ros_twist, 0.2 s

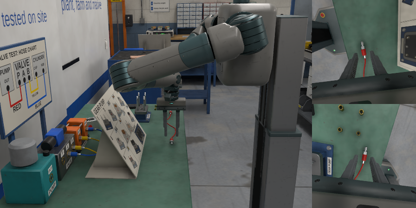R 329 -518 44, 0 1 -100, -100 -4 0, 40. L 320 -103 45, 0 0 -100, 100 -1 0, 40. Base. Camera 307 1303 607, 6 -96 -29, -100 -5 -2

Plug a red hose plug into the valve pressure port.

right_twist: {linear: {x: -0.001, y: 0.005, z: -0.021}, angular: {x: 0.00, y: 0.00, z: 0.00}}
right_gripper: {position: 0.040}
left_twist: {linear: {x: 0.000, y: 0.000, z: -0.017}, angular: {x: 0.00, y: 0.00, z: 0.00}}
left_gripper: {position: 0.040}
cmd_vel: {linear: {x: 0.000, y: 0.000}, angular: {z: 0.00}}
